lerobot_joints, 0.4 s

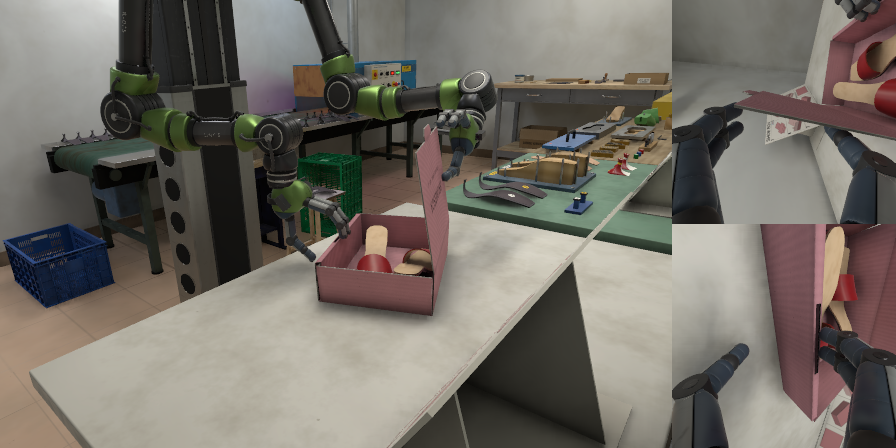R joints -16 -22 112 0 -91 -1, 389 -130 859, 60 19 -78, 74 24 63, 77, tips 0 -48 146, 12 46 146, -12 46 146. L joints 4 14 84 45 -94 -84, 570 40 1034, 9 -99 -10, -1 10 -100, 90, tips 0 54 146, 12 -53 147, -12 -53 147. Torso joints 734. Base. Camera 924 -817 1213, -56 76 -34, 81 58 -4
{"right_j1.pos": -16.2, "right_j2.pos": -22.2, "right_j3.pos": 112.3, "right_j4.pos": -0.2, "right_j5.pos": -90.9, "right_j6.pos": -1.3, "right_grip.pos": 61, "right_thumb_x.pos": 0.0, "right_thumb_y.pos": -48.2, "right_thumb_z.pos": 145.8, "right_index_x.pos": 11.5, "right_index_y.pos": 45.8, "right_index_z.pos": 146.4, "right_middle_x.pos": -11.5, "right_middle_y.pos": 45.9, "right_middle_z.pos": 146.4, "left_j1.pos": 4.0, "left_j2.pos": 13.6, "left_j3.pos": 83.7, "left_j4.pos": 44.6, "left_j5.pos": -94.2, "left_j6.pos": -83.9, "left_grip.pos": 72, "left_thumb_x.pos": 0.0, "left_thumb_y.pos": 54.5, "left_thumb_z.pos": 145.6, "left_index_x.pos": 11.5, "left_index_y.pos": -52.7, "left_index_z.pos": 146.5, "left_middle_x.pos": -11.5, "left_middle_y.pos": -53.1, "left_middle_z.pos": 146.8, "t1.pos": 734.0, "forward.pos": 0.0, "left.pos": 0.0, "turn_left.pos": 0.0}

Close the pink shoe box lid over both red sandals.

{"right_j1.pos": -16.2, "right_j2.pos": -22.1, "right_j3.pos": 111.9, "right_j4.pos": -0.2, "right_j5.pos": -91.4, "right_j6.pos": -1.3, "right_grip.pos": 55, "right_thumb_x.pos": 0.0, "right_thumb_y.pos": -47.9, "right_thumb_z.pos": 145.8, "right_index_x.pos": 11.5, "right_index_y.pos": 38.4, "right_index_z.pos": 147.2, "right_middle_x.pos": -11.5, "right_middle_y.pos": 38.7, "right_middle_z.pos": 146.7, "left_j1.pos": 5.0, "left_j2.pos": 11.3, "left_j3.pos": 87.3, "left_j4.pos": 46.6, "left_j5.pos": -92.7, "left_j6.pos": -76.6, "left_grip.pos": 72, "left_thumb_x.pos": 0.0, "left_thumb_y.pos": 55.5, "left_thumb_z.pos": 145.5, "left_index_x.pos": 11.5, "left_index_y.pos": -53.0, "left_index_z.pos": 146.5, "left_middle_x.pos": -11.5, "left_middle_y.pos": -53.4, "left_middle_z.pos": 146.7, "t1.pos": 733.7, "forward.pos": 0.0, "left.pos": 0.0, "turn_left.pos": 0.0}
